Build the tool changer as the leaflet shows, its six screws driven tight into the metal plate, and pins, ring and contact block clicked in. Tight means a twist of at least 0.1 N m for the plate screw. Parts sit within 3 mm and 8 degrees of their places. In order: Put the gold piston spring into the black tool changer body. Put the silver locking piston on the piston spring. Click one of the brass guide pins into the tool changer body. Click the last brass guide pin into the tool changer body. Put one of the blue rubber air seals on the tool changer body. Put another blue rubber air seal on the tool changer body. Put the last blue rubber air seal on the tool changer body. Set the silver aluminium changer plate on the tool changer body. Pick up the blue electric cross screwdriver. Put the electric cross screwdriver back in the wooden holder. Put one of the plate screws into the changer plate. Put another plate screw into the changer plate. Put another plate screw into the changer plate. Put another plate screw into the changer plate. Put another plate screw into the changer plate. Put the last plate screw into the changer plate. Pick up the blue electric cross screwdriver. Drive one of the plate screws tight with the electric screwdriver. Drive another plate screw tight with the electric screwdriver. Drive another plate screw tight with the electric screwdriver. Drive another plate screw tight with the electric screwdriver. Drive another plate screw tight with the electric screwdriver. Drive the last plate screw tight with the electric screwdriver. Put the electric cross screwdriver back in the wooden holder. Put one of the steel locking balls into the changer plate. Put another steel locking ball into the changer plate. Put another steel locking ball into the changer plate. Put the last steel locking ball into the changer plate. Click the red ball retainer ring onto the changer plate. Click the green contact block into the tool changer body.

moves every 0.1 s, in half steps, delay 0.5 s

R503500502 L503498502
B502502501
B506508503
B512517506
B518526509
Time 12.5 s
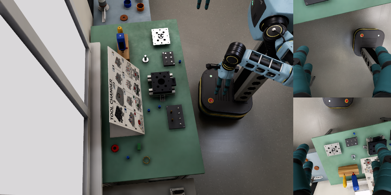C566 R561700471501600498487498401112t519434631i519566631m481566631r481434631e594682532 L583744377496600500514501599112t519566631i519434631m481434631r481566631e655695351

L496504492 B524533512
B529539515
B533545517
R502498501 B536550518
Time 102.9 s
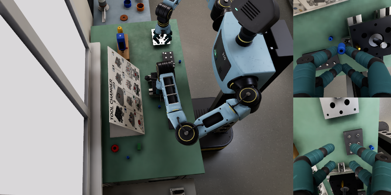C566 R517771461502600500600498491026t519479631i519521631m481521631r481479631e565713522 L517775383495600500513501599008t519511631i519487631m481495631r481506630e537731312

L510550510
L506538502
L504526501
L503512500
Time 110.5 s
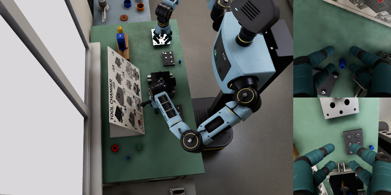C566 R517771461502600500600498491026t519479631i519521631m481521631r481479631e565713522 L509805367497600498463501593026t519521631i519479631m481479631r481521631e546741304

Lt500495500i500505500m500504500r500496500
hold
Lt500495500i500505500m500504500
Lt500495500i500505500m500504500r500496500
Lt500495500i500505500m500504500r500496500
Lt500495500i500505500m500504500r500496500
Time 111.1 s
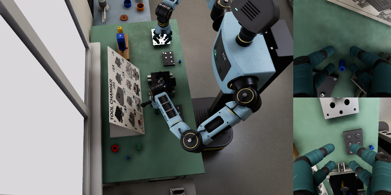C566 R517771461502600500600498491026t519479631i519521631m481521631r481479631e565713522 L509806367497600498463501593025t519521631i519479631m481479631r481521631e546742304

Lt500495500i500505500m500504500r500496500
Lt500495500i500505500m500504500r500496500
Lt500495500i500505500m500499500r500501500
Lt500495500i500505500m500499500
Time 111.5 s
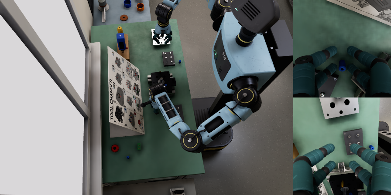C566 R517771461502600500600498491026t519479631i519521631m481521631r481479631e565713522 L509806367497600498463501593013t519514631i519485631m481484631r481516631e546742304

Lt500499499i500502499m500503499r500497499
Lt500497498i500506497m500509497r500491497
Lt500492496i500513494m500515495r500485495
Lt500490496i500514493m500517494r500483494
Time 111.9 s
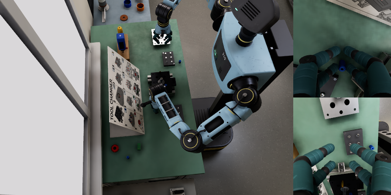C566 R517771461502600500600498491026t519479631i519521631m481521631r481479631e565713522 L509806367497600498463501593001t519508631i519491631m481486631r481514631e546742304

Lt500491496m500516493
Lm500516493
Lr500484493
hold
